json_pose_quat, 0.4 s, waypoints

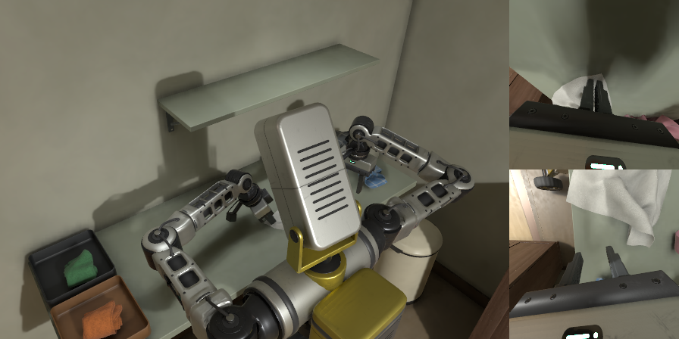R 271 -418 92, 0 0 -100, 98 21 0, 44. L 381 -178 17, -15 -47 -87, 95 -30 0, 4. Base. Camera -303 468 917, 61 -52 -60, -65 -76 0
{"right": {"position": [0.271, -0.418, 0.092], "rotation": [0.000, -0.629, -0.777, 0.001], "gripper": 0.044}, "left": {"position": [0.381, -0.178, 0.017], "rotation": [0.152, 0.781, 0.570, -0.206], "gripper": 0.004}, "base": [0.000, 0.000, 0.000]}

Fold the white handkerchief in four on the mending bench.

{"left": {"position": [0.412, -0.113, 0.014], "rotation": [0.147, 0.782, 0.570, -0.203], "gripper": 0.007}}
